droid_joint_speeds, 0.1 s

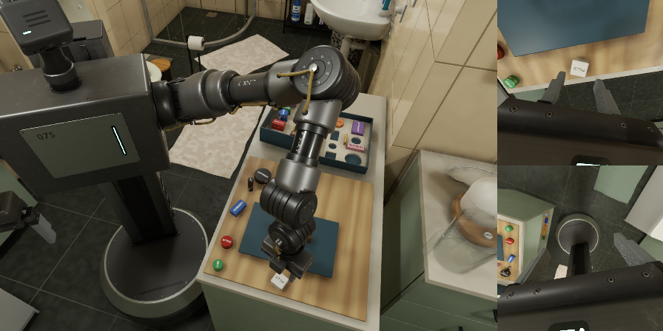R joints 131 19 -85 121 -84 43 -164, 371 -111 330, 0 0 -100, 0 -100 0, 110. L joints -49 138 25 114 -47 14 94, 469 396 94, 0 0 -100, 83 56 0, 49. Torso joints 645. Camera 741 224 868, -62 18 -77, 28 96 0

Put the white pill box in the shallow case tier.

[-0.01, 0.02, 0.00, 0.03, 0.01, -0.01, 0.01, 0.00, -0.21, 0.03, 0.01, -0.01, 0.09, -0.18, 0.05, 0.55, 0.004]
